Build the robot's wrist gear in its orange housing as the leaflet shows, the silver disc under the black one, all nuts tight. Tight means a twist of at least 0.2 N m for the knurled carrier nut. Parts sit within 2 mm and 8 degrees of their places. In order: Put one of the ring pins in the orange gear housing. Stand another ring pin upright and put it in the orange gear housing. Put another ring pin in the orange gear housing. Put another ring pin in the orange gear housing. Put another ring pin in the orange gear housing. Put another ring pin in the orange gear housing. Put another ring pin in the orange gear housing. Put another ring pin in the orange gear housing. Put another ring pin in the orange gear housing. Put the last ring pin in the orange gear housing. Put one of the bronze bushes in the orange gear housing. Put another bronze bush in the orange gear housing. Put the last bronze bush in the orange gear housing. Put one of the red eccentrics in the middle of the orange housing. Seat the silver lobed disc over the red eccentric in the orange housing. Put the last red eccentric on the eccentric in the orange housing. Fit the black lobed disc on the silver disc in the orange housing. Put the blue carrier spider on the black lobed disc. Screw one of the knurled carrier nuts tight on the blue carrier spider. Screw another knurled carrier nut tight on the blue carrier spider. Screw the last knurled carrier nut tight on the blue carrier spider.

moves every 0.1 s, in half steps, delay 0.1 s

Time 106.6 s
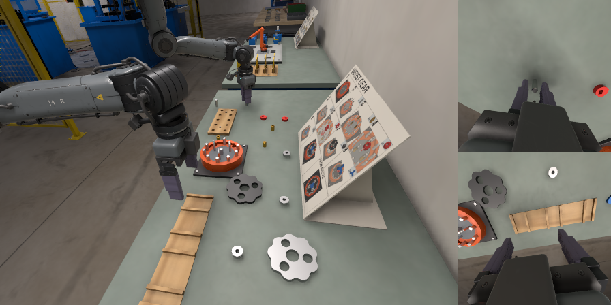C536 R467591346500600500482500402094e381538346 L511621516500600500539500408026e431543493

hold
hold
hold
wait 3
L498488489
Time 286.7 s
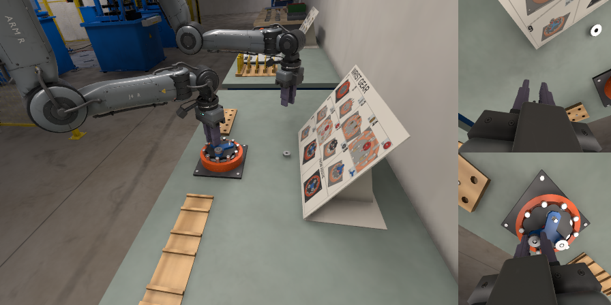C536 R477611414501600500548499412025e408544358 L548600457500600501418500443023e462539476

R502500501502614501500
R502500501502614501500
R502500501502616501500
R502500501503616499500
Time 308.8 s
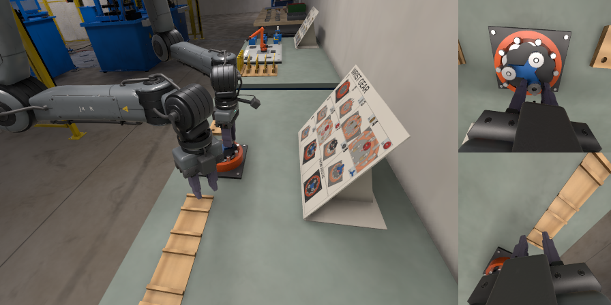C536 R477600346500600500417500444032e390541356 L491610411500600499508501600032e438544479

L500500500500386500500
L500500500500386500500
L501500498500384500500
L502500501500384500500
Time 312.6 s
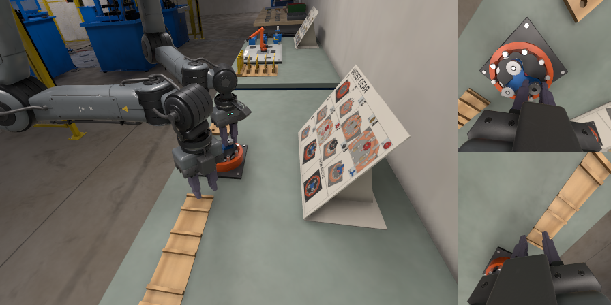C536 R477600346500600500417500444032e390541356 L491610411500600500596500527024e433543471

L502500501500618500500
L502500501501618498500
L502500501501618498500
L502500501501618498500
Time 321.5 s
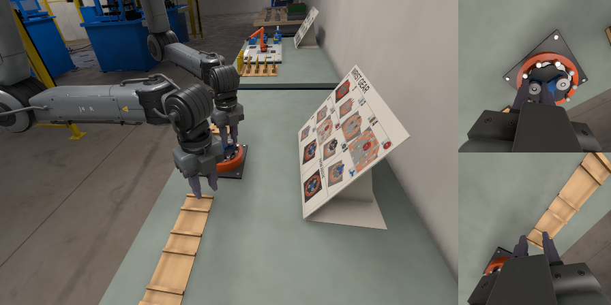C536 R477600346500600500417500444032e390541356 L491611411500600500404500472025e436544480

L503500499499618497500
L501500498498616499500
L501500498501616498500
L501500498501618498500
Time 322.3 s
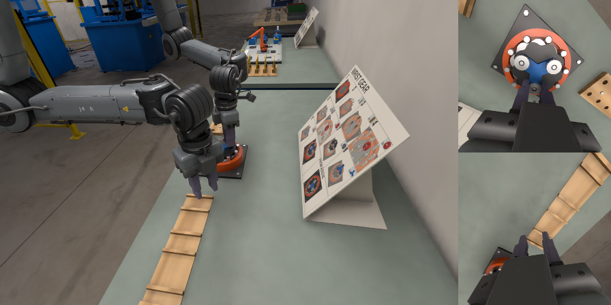C536 R477600346500600500417500444032e390541356 L491611411500600500505500600025e450542479

L500500500500616500500e497502501
L500500500500616500500e502500501
L500500500500616500500e500500500
L502500501500608500510e504500499
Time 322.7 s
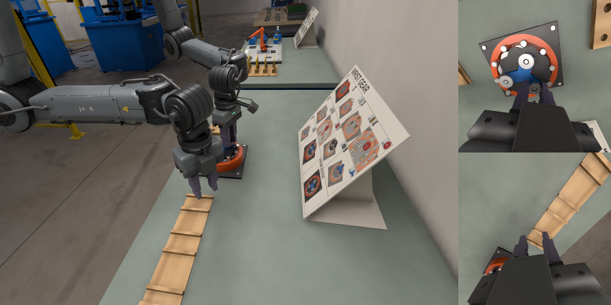C536 R477600346500600500417500444032e390541356 L491611411500600500574500567025e450542479

L502500501500566500507
L502500501500522500500
hold
L498500499500492500500
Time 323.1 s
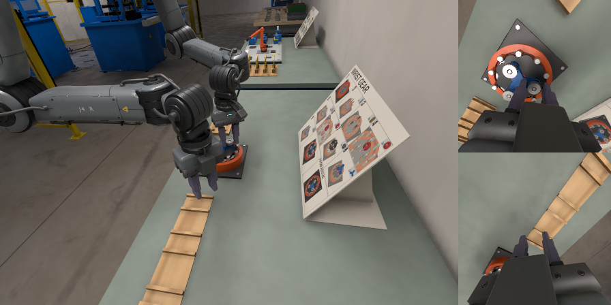C536 R477600346500600500417500444032e390541356 L491611411500600500595500532031e452542479

L498500499500450500500
L500500500500406500500
L498500499500388500500
L500500500500384500500
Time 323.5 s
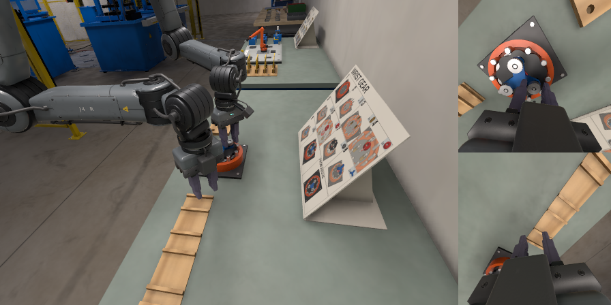C536 R477600346500600500417500444032e390541356 L491611411500600500560500580032e444543479

L500500500500384500500
L500500500500386500500
L500500500500386500500
L500500500501386498500
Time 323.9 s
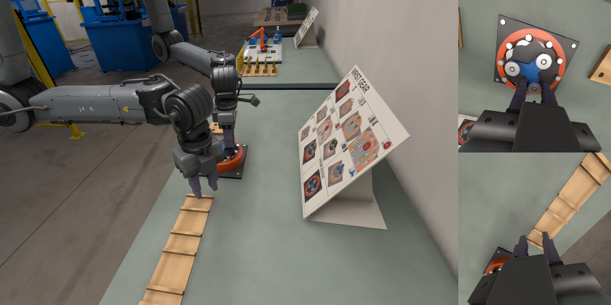C536 R477600346500600500417500444032e390541356 L491611411499600500486500599032e437544479

L500500500501386498500
L500500500500384500500
L500500500500384500500
L500500500500386500500
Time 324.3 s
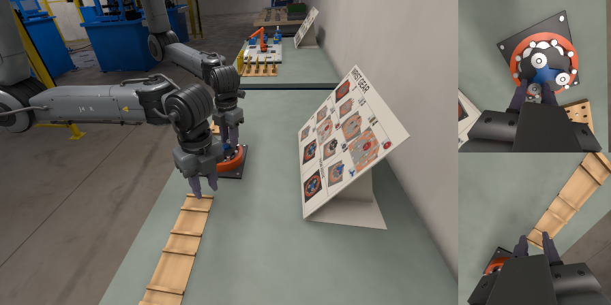C536 R477600346500600500417500444032e390541356 L491611411500600500414500550032e434544480

L502500501500386500500
L501498498500386500500
L500500500500384500500
L500500500500384500500
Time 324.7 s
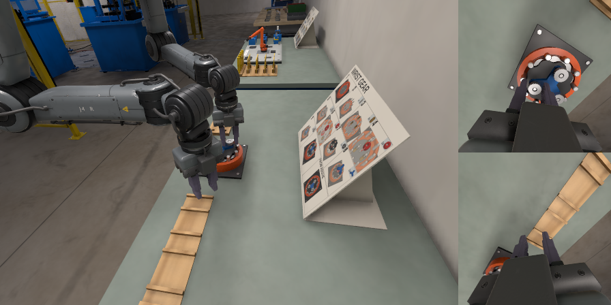C536 R477600346500600500417500444032e390541356 L491611411500600499406499465032e432544479

L500500500500386500500e502498482
L500500500500386500500
L500500500500386500500
L502500501502386501500
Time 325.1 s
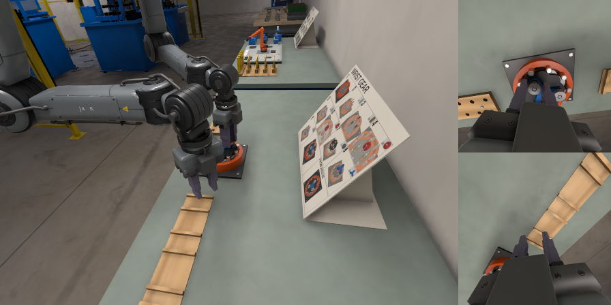C536 R477600346500600500417500444032e390541356 L491611411500600499480499402032e432544475

L503500499502384501500
L500500500500384500500
L498500499500386500500e493494451
L497500501502386501500e497494459
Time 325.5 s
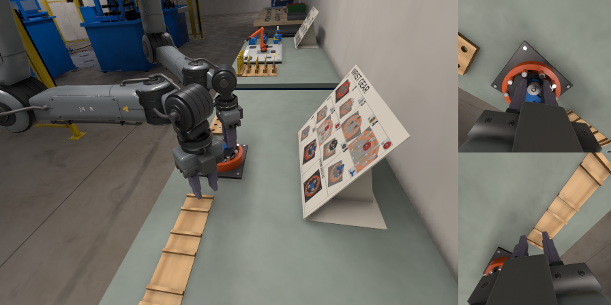C536 R477600346500600500417500444032e390541356 L491611411500600499555499416032e432543466

L500500500502386501500e501498484
L502500501500386500500e502500501
L500500500500386500500e500500500
L500500500499384502500e499500497
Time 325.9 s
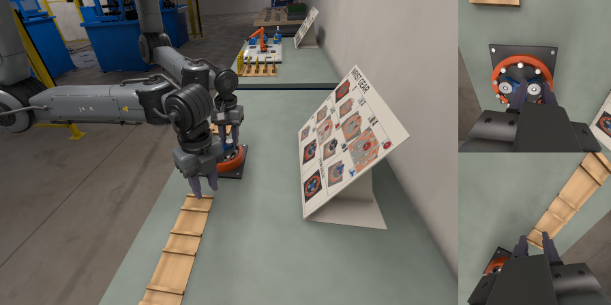C536 R477600346500600500417500444032e390541356 L491611412500600500599500490032e432542464

L500500500500384500500e500500500
L499500502500392500500e501502504
L500500500500434500500
L500500500500478500500
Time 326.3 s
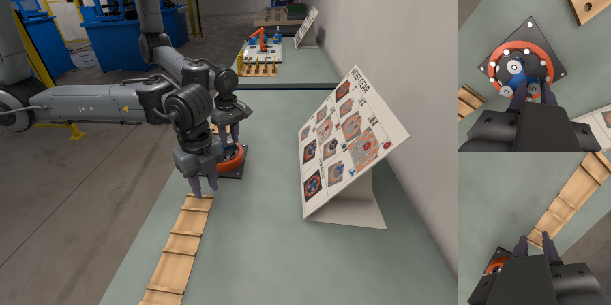C536 R477600346500600500417500444032e390541356 L491611412500600500576500566032e432542464

L501500498
hold
L500500500500502500468
L500500500
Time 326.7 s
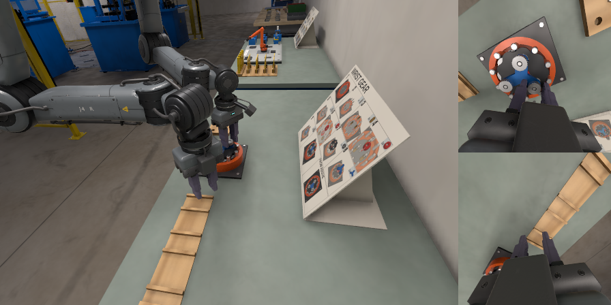C536 R477600346500600500417500444032e390541356 L491611411500600500573500568032e432542463

L500500500500500500500
hold
hold
hold
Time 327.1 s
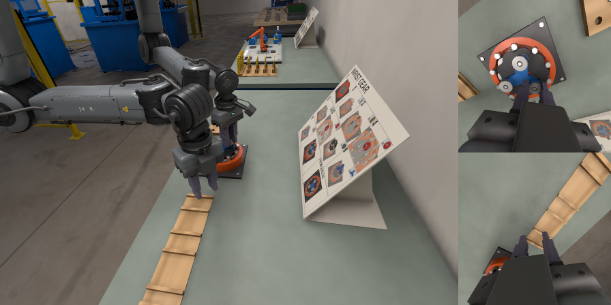C536 R477600346500600500417500444032e390541356 L491611411500600500573500568024e432542463

L499500502500508500500
L500500500500546500500e505506529
L502500501500588500500
L502500501501608498500
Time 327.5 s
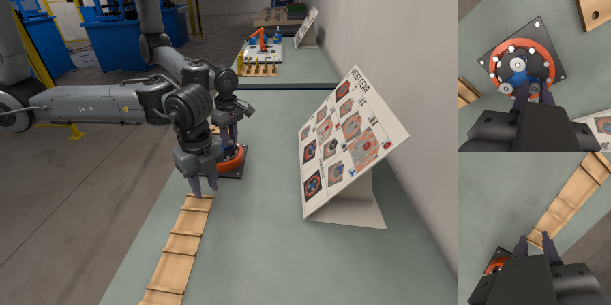C536 R477600346500600500417500444032e390541356 L491611411500600499587500548024e432543468

L501500503501610498500
L502500501501610498500
L502500501501612498500
L502500501501612498500
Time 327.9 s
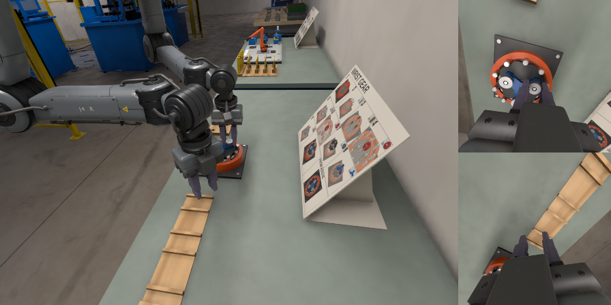C536 R477600346500600500417500444032e390541356 L491611411500600499594500467024e432544475

L502500501501610498500
L502500501501610498500
L502500501499610497500
L502500501499610497500
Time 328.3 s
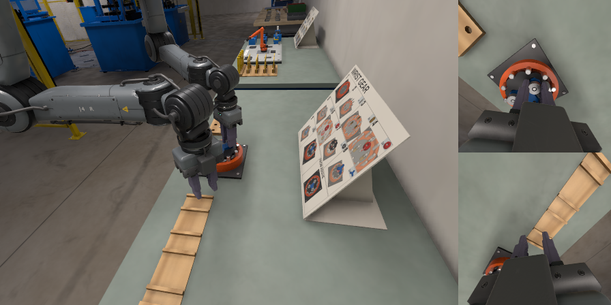C536 R477600346500600500417500444032e390541356 L491611411500600500538500408024e432544479

L502500501501612498500
L502500501501612498500
L503500499501610498500
L503500499501610498500
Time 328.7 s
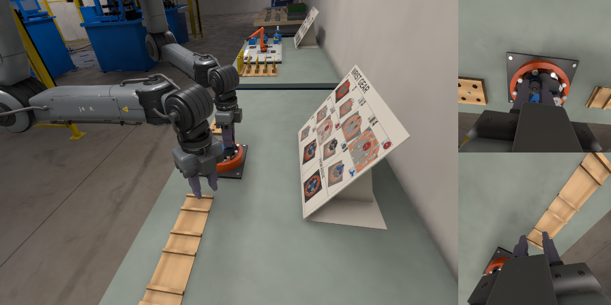C536 R477600346500600500417500444032e390541356 L491611411500600500456500410024e433544480

L503500499501610498500
L503500499501610498500
L503500499501610498500
L503500499501612498500
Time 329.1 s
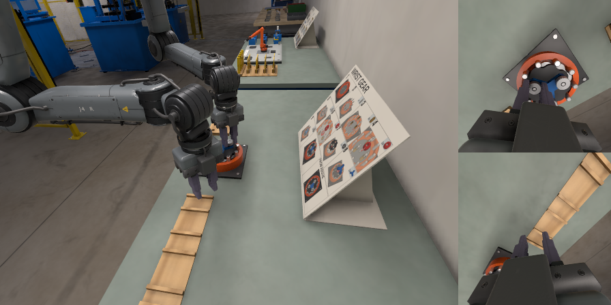C536 R477600346500600500417500444032e390541356 L491611411500600500404500473024e436544480

L501500498501612498500
L501500498499610497500e537496496
L501500498498610499500
L501500498501610498500
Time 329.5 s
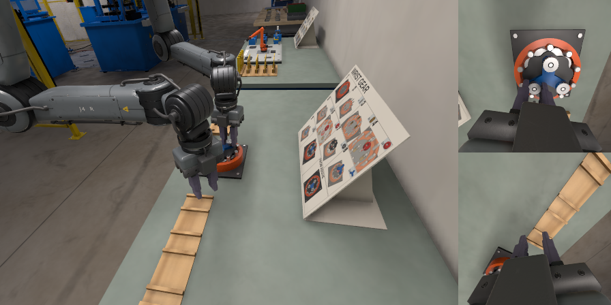C536 R477600346500600500417500444032e390541356 L491611411500600500416500555024e443544478

L501500498501610498500
L500500500498610499500e540492505
L500500500498610499500e519496506
L500500500501610498500e509498505
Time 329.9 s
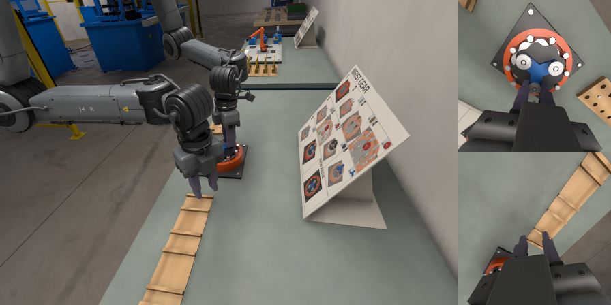C536 R477600346500600500417500444032e390541356 L491611411500600500485500599024e451542479

L500500500501604498500e505498504
L500500500500566500500
hold
L500500500500504500500
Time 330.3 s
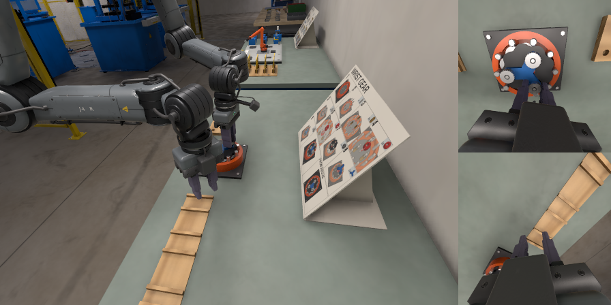C536 R477600346500600500417500444032e390541356 L491611411500600500543500590025e452542479

L500500500500502500500
L500500500500506500500e494502500
L500500500500524500500e494502500
L500500500500540500500e500500500
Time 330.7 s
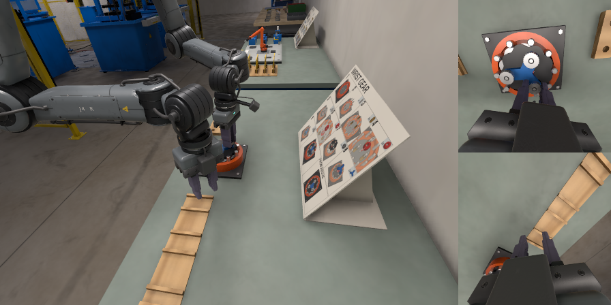C536 R477600346500600500417500444032e390541356 L491611411500600500550500586025e451542479

L500500500500530500500
hold
L499500502500502500500
hold
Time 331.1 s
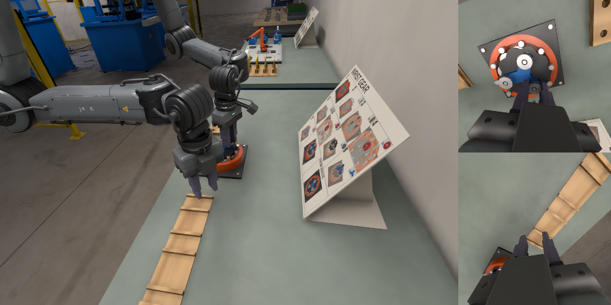C536 R477600346500600500417500444032e390541356 L491611411500600500561500579024e452542479

L499500502500504500500
L500500500500524500500e498500499
L500500500500542500500e496500499
L499500502500532500500
hold
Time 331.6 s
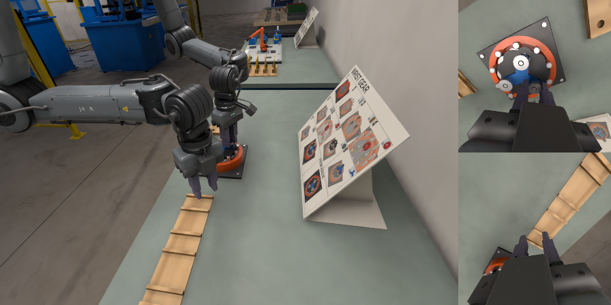C536 R477600346500600500417500444032e390541356 L491611411500600500575500567025e451542479

hold
L500500500500502500510
L500500500500502500507
hold
hold
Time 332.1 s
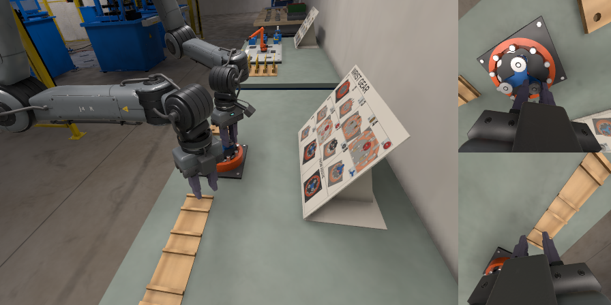C536 R477600346500600500417500444032e390541356 L491611411500600499576500565026e452542480

hold
hold
hold
hold
L500482500e471506480
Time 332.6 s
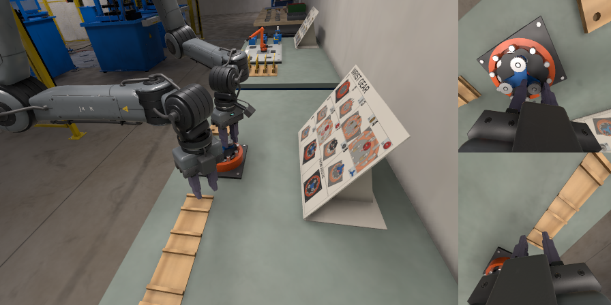C536 R477600346500600500417500444032e390541356 L491611411500600499576500564031e452542480

L500464500e438510458
L496448507500492500500e406508441
L492438525500480500500e388500443
L482458559502458501500e395498492
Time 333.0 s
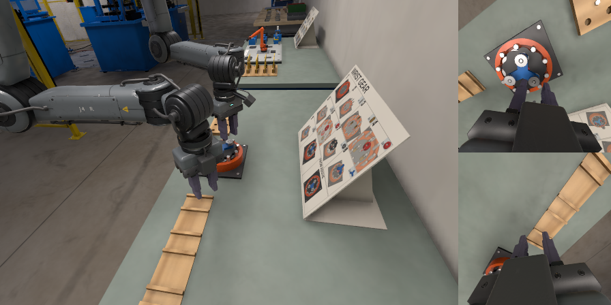C536 R477600346500600500417500444032e390541356 L490600413500600498572501570031e433543468

L476482589504440501500e410498541
L473494605503428499500e419494559
L470496608501422498500e423488558
L468498605502422501500e425482553
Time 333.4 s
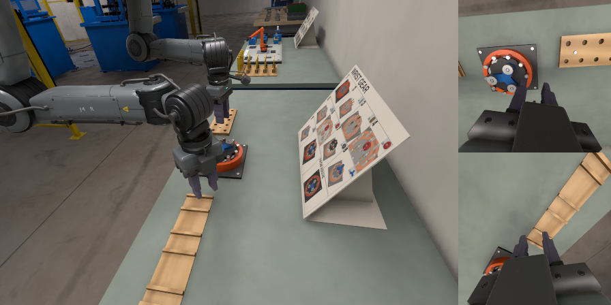C536 R477600346500600500417500444032e390541356 L484598435500600500527500596031e413542478

L471500598502428501500e433480543
L479500575501446498500
L488500549501466498528
R501500498 L496500524502484501500
